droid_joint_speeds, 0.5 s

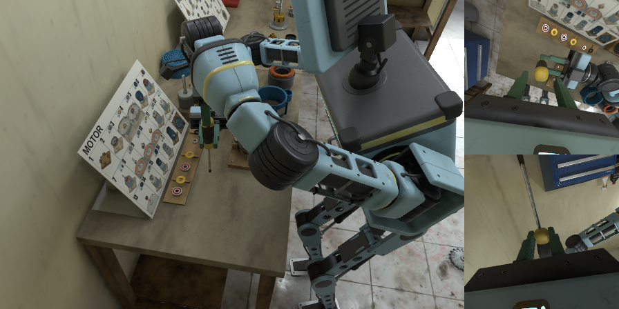R joints 94 46 -75 112 146 -24 -69, 480 -4 222, 8 99 -6, -100 8 0, 26. L joints 143 7 -87 73 116 -104 -116, 479 -2 333, 0 1 -100, -9 -100 -1, 52. Torso joints 423. Base. Camera 480 681 927, -6 -67 -74, -100 9 1

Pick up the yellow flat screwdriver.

[0.00, 0.00, 0.00, 0.00, 0.00, 0.00, 0.00, 1.00, -0.09, 0.05, -0.01, 0.14, -0.07, 0.10, 0.06, 0.53, 0.000, 0.000, 0.000, 0.000]
